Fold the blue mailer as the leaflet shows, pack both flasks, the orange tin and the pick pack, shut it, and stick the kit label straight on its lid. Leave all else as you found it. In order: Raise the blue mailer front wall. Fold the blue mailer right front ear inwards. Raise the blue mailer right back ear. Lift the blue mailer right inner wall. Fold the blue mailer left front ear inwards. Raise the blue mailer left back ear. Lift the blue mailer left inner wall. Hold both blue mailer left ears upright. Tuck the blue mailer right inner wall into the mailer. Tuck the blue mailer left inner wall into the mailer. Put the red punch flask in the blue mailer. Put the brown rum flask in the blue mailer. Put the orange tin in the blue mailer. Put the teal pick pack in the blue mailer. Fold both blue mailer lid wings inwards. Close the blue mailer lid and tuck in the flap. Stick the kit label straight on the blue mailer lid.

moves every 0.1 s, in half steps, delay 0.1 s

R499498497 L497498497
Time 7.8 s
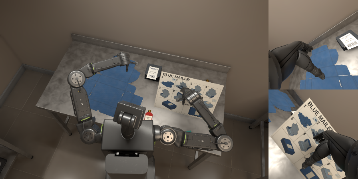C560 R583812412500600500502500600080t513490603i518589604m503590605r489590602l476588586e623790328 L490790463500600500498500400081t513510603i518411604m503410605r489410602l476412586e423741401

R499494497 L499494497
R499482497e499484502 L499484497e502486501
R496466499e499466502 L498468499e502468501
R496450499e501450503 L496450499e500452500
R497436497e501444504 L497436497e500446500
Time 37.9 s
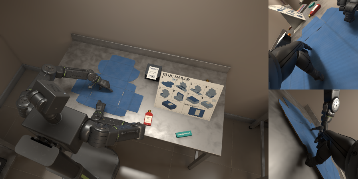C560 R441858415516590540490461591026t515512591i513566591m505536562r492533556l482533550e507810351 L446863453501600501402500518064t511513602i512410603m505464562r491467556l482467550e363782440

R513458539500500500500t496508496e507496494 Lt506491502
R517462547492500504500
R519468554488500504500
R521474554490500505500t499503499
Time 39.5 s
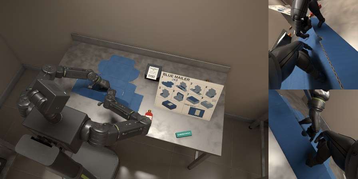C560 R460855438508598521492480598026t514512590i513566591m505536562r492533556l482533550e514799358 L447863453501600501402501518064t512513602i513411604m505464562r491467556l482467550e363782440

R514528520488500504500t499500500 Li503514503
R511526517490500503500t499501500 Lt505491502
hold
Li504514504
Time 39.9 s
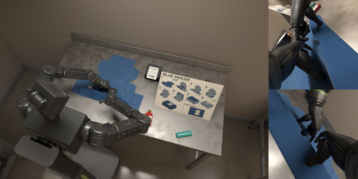C560 R460856439506599514493486599026t515512590i513566591m505536562r492533556l482533550e514798361 L446863453501600501402501518063t509512602i512411603m505464562r491467556l482467550e363782440

Rt499501500 L497530497
R507516509 Lt507493502
Lt507493501
Lt507493501
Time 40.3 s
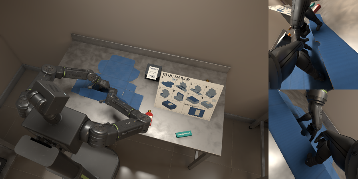C560 R460856439505599514493487599026t516512590i513566591m505536562r492533556l482533550e514798361 L446863453501600501402501519063t510513602i513411604m505464562r491467556l482467550e363782440

Rt499502500 Lt507493502
hold
Lt507492502
hold
Li504513503
hold
hold
Rt498502500
hold
Lt507491503
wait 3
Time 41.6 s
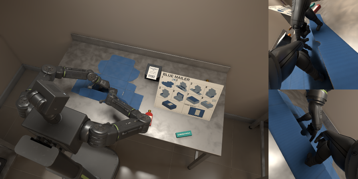C560 R460856439505599514493487599026t516512590i513566591m505536562r492533556l482533550e514798361 L446863453501600501402501519063t510513602i513411604m505464562r491467556l482467550e363783440

hold
Lt507491502
Lt507492502
Rt497503500
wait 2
Rt497503500 Lt507493501
R505512508504500499500t495498502i499505501
R505502504507500498500t493492508i499510507
R502490494510500495500t492485513i500511513
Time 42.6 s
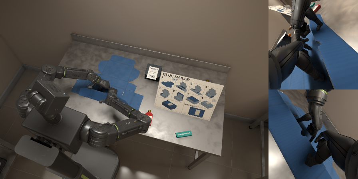C560 R460856439506599515493485599030t515511592i512571594m505536562r492533556l482533550e514798360 L446863453501600501402501519063t510513601i513411603m505464562r491467556l482467550e363782440

R499480480513500494500t494485512i500507510 L496530494t506493502
R492472469515500495500t497493506i500504504
R485466460514498497500i500502501 Lt505492502
R481466453510498497500t500503501e512498473 L495528492
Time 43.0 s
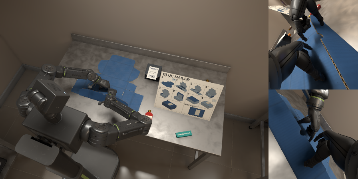C560 R459851435509597522492479597050t510495604i512580604m505536562r492533556l482533550e516799356 L446863453501600500402501519063t512513601i514411604m505464562r491467556l482467550e363782440

R479472448t501504501e511498476 Li502513503
R486468446e515492476 Lt505491502
R502452448502496501500t502501500e529476468 Lt505491503
R523444442501490504500 Lt505490503i501513504
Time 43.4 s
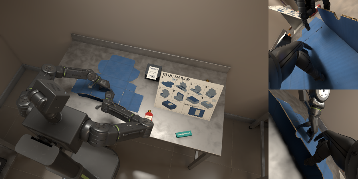C560 R457845426509597524491476597047t511499604i513581604m505536562r492533556l482533550e518797352 L446863453501600500402501519063t511513601i514411604m505464562r491467556l482467550e363782440

R548460428500482506500t502499499
R565484411497478508500 Li501513503
R573502399497474509500 L494526493
R574506395498474510500
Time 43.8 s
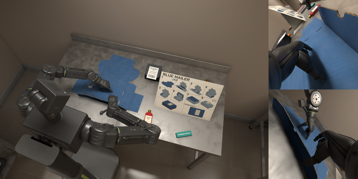C560 R466840412502597525481476595048t513498604i513581604m505536562r492533556l482533550e528786335 L446863453501600500402501519063t511513602i513412604m505464562r491467556l482467550e363782440

R574510395498474512500 Li502512503
R569520404498476510500 Lt506491502i502513503
R555544426497482508500
R537568452498488506500
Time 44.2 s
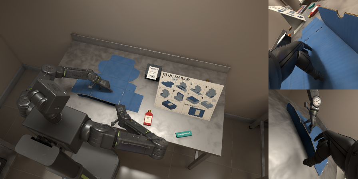C560 R478844396494597524469475592048t513498603i513581604m505536562r492533556l482533550e532772315 L446863453501600500402501519063t511513602i513412604m505464562r491467556l482467550e363782440

R517584476
R514582497 Lt506492502
R525556518498506499500
R536530535498512499500
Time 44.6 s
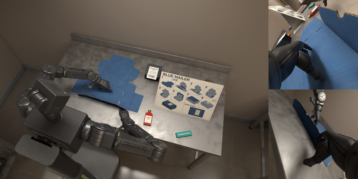C560 R481857394492597523468475591048t513498603i513581604m505536562r492533556l482533550e531777315 L446863453501600500402501519063t511513602i513412604m505464562r491467556l482467550e363782440

R540510549498516499500e502508529
R533504561500516500500e503510537
R521500571501516498500
R506496577498516499500
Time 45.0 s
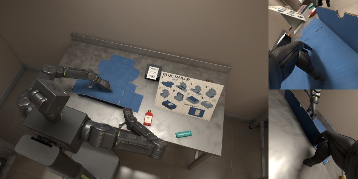C560 R487858403494597524477476594048t513498603i513580605m505536562r492533556l482533550e531779320 L446863453501600500402501519063t511513602i513412604m505464562r491467556l482467550e363782440

R486490578492516497500
R469484574486516497500
R453478566482516496500
R442476553480516497500
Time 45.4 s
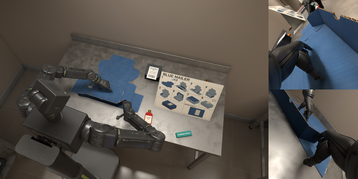C560 R483856415497598518486482597047t513498603i513579605m505536562r492533556l482533550e530783333 L446863453501600500402501519063t511513602i513412604m505464562r491467556l482467550e363782440

R439476539480516497500i500502499
R444482524482512498500
R464488512i500502499
hold
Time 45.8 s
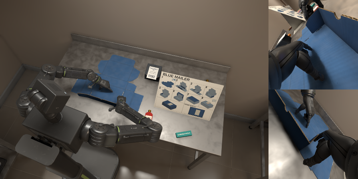C560 R474853420499600508493492599048t513498603i512580604m505536562r492533556l482533550e527785344 L446863453501600500402501519063t511513602i513412604m505464562r491467556l482467550e363782440

Ri500502500
hold
hold
Ri501500500 Li501513503
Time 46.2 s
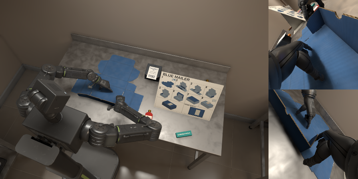C560 R474852420499600507493493599049t513498603i512582604m505536562r492533556l482533550e527785344 L446863453501600500402501519063t511513602i513412604m505464562r491467556l482467550e363782440

R495500502t500504496i501494494
R489500502498502499500t499505494
R482498504498504499500t499505494i500495494 Lt506492502
R477498504498506499500t500505494i500496494
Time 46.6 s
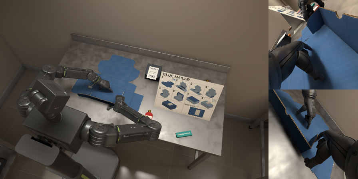C560 R472852420500600507494493600040t512503598i513575598m505536562r492533556l482533550e527786346 L446863453501600500402501519063t511513602i513412604m505464562r491467556l482467550e363782440

R475498504t500505494i500496494e492506521
R473498503497504501500t500505494i500496495
R473496503497504501500t500504496i500496497
R473498503497506501500t501505498i501496499 Lt506493502
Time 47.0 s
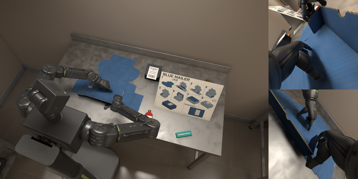C560 R468852421500600506497494600031t512509591i513569592m505536562r492533556l482533550e525787349 L446863453501600500402501519063t511513602i513412604m505464562r491467556l482467550e363782440

R473496503498506499500t501500500i501495500
R473498503t500499500i501495500 Li502513503
R473498503498504499500i501495500
R475498504498504499500i500495500
